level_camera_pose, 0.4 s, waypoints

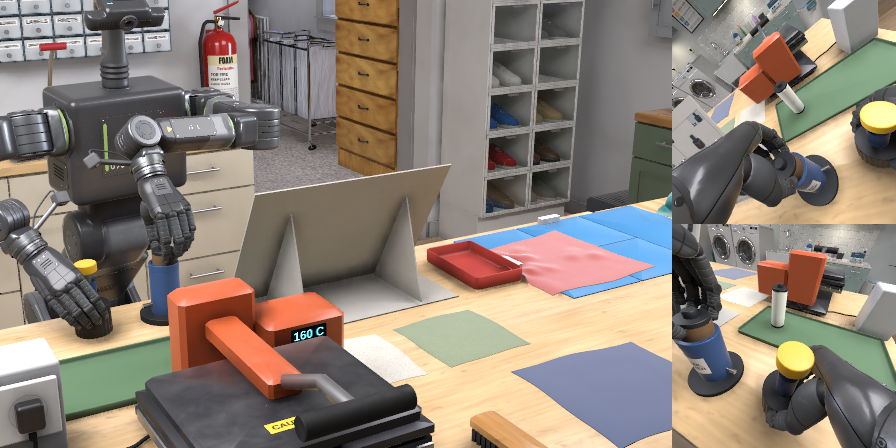R -446 651 1529, 41 87 29, 58 0 -81, 57, tips 15 11 125, 21 83 126, 3 84 125, -12 79 121, -27 79 109. L -329 568 1600, -1 100 0, -60 0 80, 34, tips 15 -24 124, 21 -73 125, 3 -73 125, -12 -67 122, -27 -69 109. Base. Camera 1539, 0 31 95, 100 0 0
R388663632541587529558500419057t500500500i500500500m500500500r500500500l500500500 L418642650499600500440500580034t500500500i500500500m500500500r500500500l500500500 B500500500

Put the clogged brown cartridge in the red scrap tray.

R388663632541587529559500419043t500534493i499482498m501488498r501496499 L418634650500600500440500580019t501478494i499518496m501513497r500503500l500502500
